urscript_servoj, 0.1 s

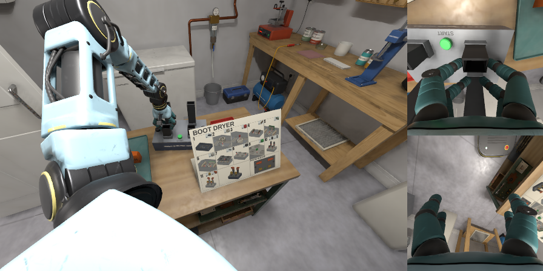R joints -11 131 25 120 -50 79 129, 381 -260 383, 0 0 -100, 0 100 0, 112, tips 19 -66 131, 19 66 131, -19 66 131, -19 -66 131. L joints -36 136 -27 95 -30 26 111, 389 561 146, 10 10 -99, -70 72 0, 35, tips 19 25 131, 19 -26 131, -19 -15 129, -19 15 129. Torso joints 775. Base. Head 42 48. Camera 111 54 673, 49 45 -75, 67 -74 0
servoj([-0.1870, 2.2925, 0.4390, 2.0896, -0.8645, 1.3716, 2.2510]) # right
rq_move(0) # right
set_thumb([0.019, -0.066, 0.131]) # right
set_index([0.019, 0.066, 0.131]) # right
set_middle([-0.019, 0.066, 0.131]) # right
set_ring([-0.019, -0.066, 0.131]) # right
servoj([-0.6197, 2.3721, -0.4761, 1.6605, -0.5311, 0.4587, 1.9384]) # left
rq_move(175) # left
set_thumb([0.019, 0.025, 0.131]) # left
set_index([0.019, -0.026, 0.131]) # left
set_middle([-0.019, -0.015, 0.129]) # left
set_ring([-0.019, 0.015, 0.129]) # left
set_torso([0.775])
set_base([0.000, 0.000, 0.0000])
set_head([0.7343, 0.8388])

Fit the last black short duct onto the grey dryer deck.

servoj([-0.6473, 2.3635, -0.4629, 1.6511, -0.5324, 0.4443, 1.9409]) # left
rq_move(208) # left
set_thumb([0.019, 0.021, 0.130]) # left
set_index([0.019, -0.020, 0.130]) # left
set_middle([-0.019, -0.020, 0.130]) # left
set_ring([-0.019, 0.020, 0.130]) # left
set_base([0.000, 0.000, -0.0001])
